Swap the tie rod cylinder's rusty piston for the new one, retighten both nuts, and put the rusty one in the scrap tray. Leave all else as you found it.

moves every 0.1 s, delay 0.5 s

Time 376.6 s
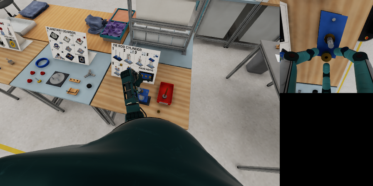C560 R491692367500600499458499409042t500471652i525515652m475515653e494638286

hold
hold
hold
hold
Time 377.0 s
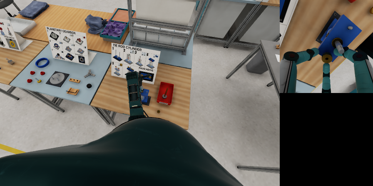C560 R491693367500600500485500401042t500471652i525515652m475515653e496639284

R500501499
hold
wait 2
Rt500505501i496498501m505497500
Rt500510501i491495501m510494500
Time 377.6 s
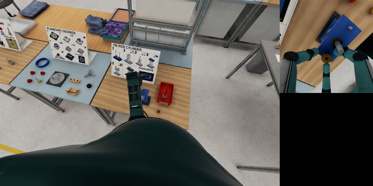C560 R491693367500600500484500401042t500471652i525515652m475515653e496640284

Rt500512500i490494500m511494499
Rt500503499i497498499m504498499
Rt500509496i489494495m511494495
Rt500515493i482490490m519489489
Ri483490491
Ri485491492m517490491
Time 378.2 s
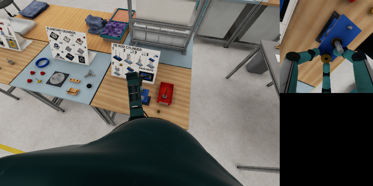C560 R491693367500600500484500401030t500477653i521512653m480511653e496640284

R501500500500512500500t500513494
R501500500500534500500
R500500500500549500500
R500500500500555500500t500514493i484491491m518489489
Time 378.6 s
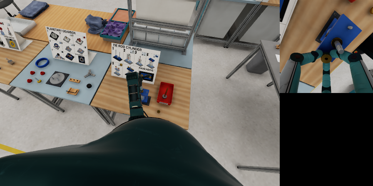C560 R491693367500600500484500401020t500482652i516509651m484509652e496640283

R500500500500556500500t500516493i482490490m520488488
R500500500500555499500t500517491i480488488m522487486
R500499500500543499500t500518491i479488487m523486485
R500499500500521500500
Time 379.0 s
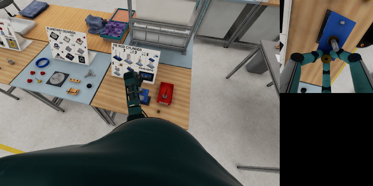C560 R491694367500600500445500417020t500482652i516509651m484509652e493638287

Rt500515492i482489489m520488487
Rt500512494i485492492m516490491
hold
hold
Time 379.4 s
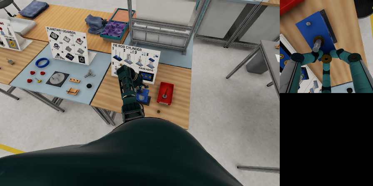C560 R491694366500600500402500478020t500482652i516509651m484509652e488629298

Rt500509496i489494494m513492493
Rt500503499i496498498m504497498
Rt500499500i501500500m499500500
Rt500499500m499501500
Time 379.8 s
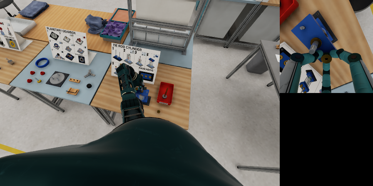C560 R491694367500600500402500483020t500482652i516509651m484509652e488628299

Rt500498500i501501500m499501500
Rt500498500i502501500m498501500
Rt500495500i505503500m495503500
Rt500493500i507504500m493504500
Rt500493500
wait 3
R500500500500499500500
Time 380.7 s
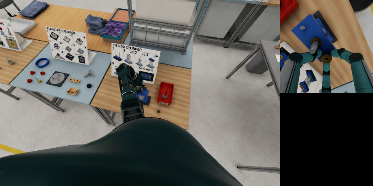C560 R491693367500600500402500483031t500477652i520512652m480512652e488628299

R500498500500492500500
R500497500500484500500
R500498499500472500500
R500500499500462500500
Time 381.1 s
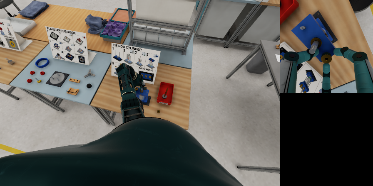C560 R491693367500600500402500483042t500471652i525514652m475514653e488628299

R501500499500458500500
R501500500500458500500
R501500500500458500500
R500500500501459500500
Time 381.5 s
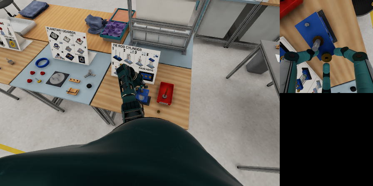C560 R491693367500600500409500459042t500471652i525515652m475514653e489632295

R501502500501467500500
R501503500500478500500
R501502500500489500500
R500501500
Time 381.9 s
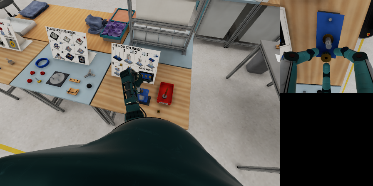C560 R491693367500600499451499413042t500471652i525515652m475514653e493638287

hold
Ri500500501
Rt500503500i499499501m503498500
Rt500508500i494496500m507496500
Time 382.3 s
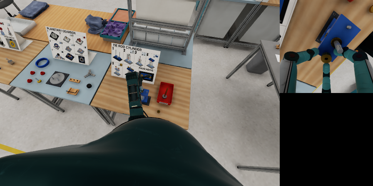C560 R491693367500600500483500401042t500471652i525515652m475514653e495639284

Rt500512500i489494500m511494500
Rt500504500i497498499m502499499
Rt500506498i491495497m508495497
Rt500511495i485492492m515491492
R500500500500503500500
R500500499500523500500t500511495i486492493m516491492
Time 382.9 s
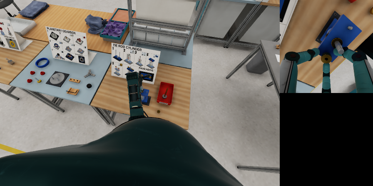C560 R491693367500600500484500401037t500474652i524514653m477513653e496640284

R500500499500544500500t500512494i485491492m516491491
R500500500500553500500t500513494m517490491
R500500500500555500500t500515493i482490490m519489489
R499499500500556500500t500516492i480488488m522487487
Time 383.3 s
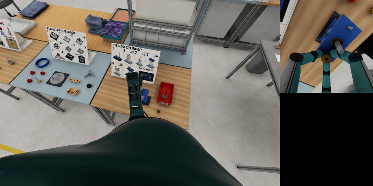C560 R491694367500600500484500401022t500481652i516509651m483510652e496640283

R500499500500552499500t500517491i479488487m523487486
R500499500499532499500
hold
R500499500500502500500
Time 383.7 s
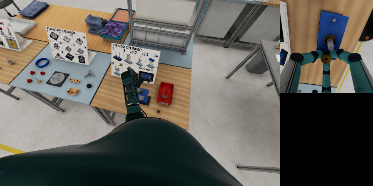C560 R491694367500600500436500423020t500482652i515509651m484509652e492637288

hold
hold
Rt500513494i484491491m517490490
Rt500504498i494497497m506496497
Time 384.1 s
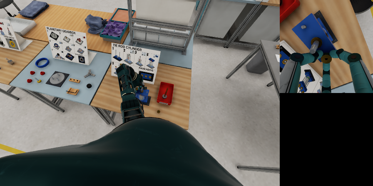C560 R491694366500600500402500481020t500482651i515509651m484509651e488628299

Rt500499500i501500500m499500500
Rt500499500m499501500
Rt500498500i501501500m499501500
Rt500498500i501501500m499501500
Rt500494500i505503500m495503500
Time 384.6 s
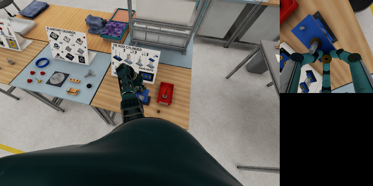C560 R491694367500600500401500483023t500480652i517510652m483510652e488628300

Rt500493500i507504500m493504500
Rt500494500
Ri504502501
R501500500500498500500t500498501i502501501
R501498500500492500500
R500497500500484500500
R500498500500472501500
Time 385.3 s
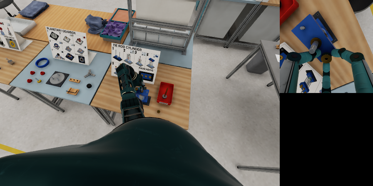C560 R491693367500600500401500483033t500475652i521512652m478512652e488628300

R500500499500462501500
R500500499500458500500
R500500499501457500500
R501500500501458500500
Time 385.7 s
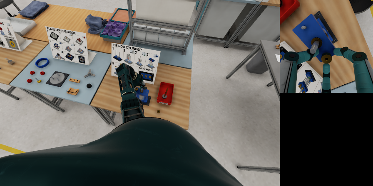C560 R491693367500600500403500475042t500471653i525514653m475515652e488630297

R501500500500460500500
R501501500500468500500
R500503500501477500500
R500503500501488500500
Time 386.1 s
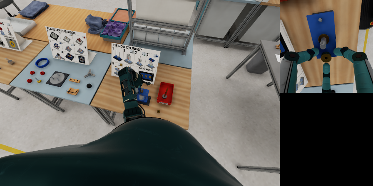C560 R491693367500600499432500427042t500471653i525514653m475515652e492637288

R500501500
hold
hold
Rt500506500i495497500m504498501
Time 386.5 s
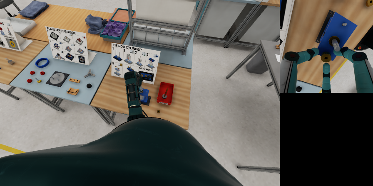C560 R491693367500600500478500402042t500471653i525514653m475515652e496640284

Rt500512500i490494500m509495501
Rt500512500i489494500m510494500
Rt500503499i496498499m504498499
Rt500508496i490494495m511494495
Rt500515492i482490489m518490489
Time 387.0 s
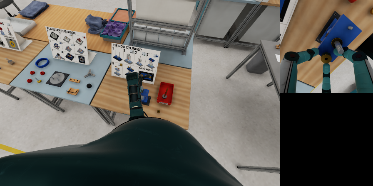C560 R491693367500600501485501401042t500471653i525514653m475515652e496640283

Rt500520490i477487485m523487485
Ri478487486m522487486
R500499499499512500500t500516492i481489488m518489489
R500499499499534500500t500512494i485491492m514491492
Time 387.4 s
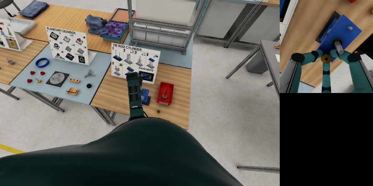C560 R491693367500600501485501401024t500480653i517510653m482510653e496640283

R500500499500550500500
R500499499500555500500t500514493i483490490m517490490
R500499500500555500500t500516492i481488488m519489489
R499500500500555499500t500518491i479487487m521487487
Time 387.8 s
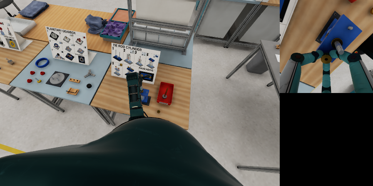C560 R491694367500600500482500402019t500482652i515509651m484509651e496640283

R500499500500543499500m521487487
R500499500500521500500m521487487
Rm521487487
hold
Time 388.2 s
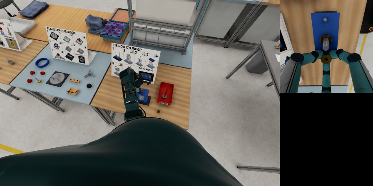C560 R491694366499600500422499438020t500482652i515509651m484509651e492636289

hold
hold
Rt500512494i485491491m515491492
R500498501m514491492
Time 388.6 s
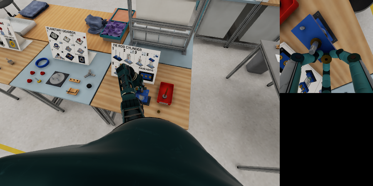C560 R491694366500600500401500483019t500482652i515509651m484509651e488628299

Rm514491492
Ri485490491m514491492
hold
Ri485490491m514491492
Rt500509496i489492494m511493495
Rt500503498i496497498m504498498
Rt500499500i501500500m499500500
Rt500499500m499501500
Rt500498500i501501500m498501500
Rt500498500i501501500m498501500
Rt500494500i505503499m495503500
Rt500492500i508504499m494504500
